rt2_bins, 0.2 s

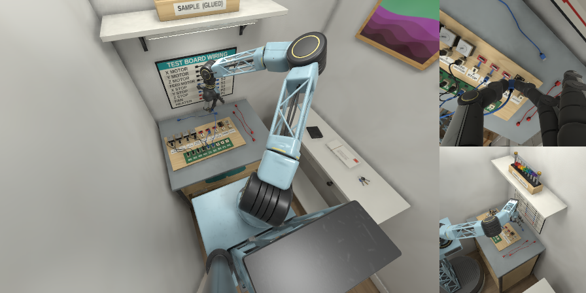R 747 -55 178, 3 1 -100, 56 -83 1, 8, tips 0 -20 175, 30 108 170, 0 12 178, -30 107 171. Base. Camera 5 177 900, 50 -20 -84, -37 -93 0

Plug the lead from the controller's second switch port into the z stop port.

0 129 134 128 127 130 143 255 128 128 128 128 128 128 128 128 128 128 128 128 128 128 128
